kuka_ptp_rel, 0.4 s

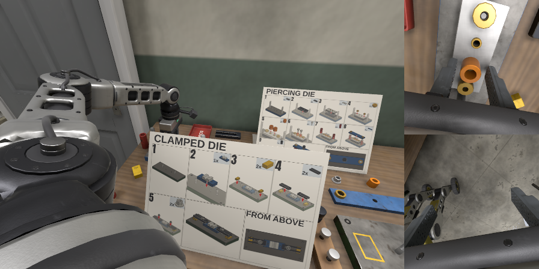R joints 101 -7 63 102 72 115 78, 305 -461 369, 0 0 -100, 0 -100 0, 110. L joints 69 86 -87 77 93 -73 -62, 353 584 78, -1 0 -100, -79 -61 0, 42. Torso joints 481. Base. Head 52 36. Camera 94 69 520, 50 64 -58, 79 -62 0

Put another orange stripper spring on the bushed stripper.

L: PTP_REL {A1 3.83, A2 2.36, A3 4.69, A4 2.73, A5 -1.48, A6 -8.39, A7 4.16}
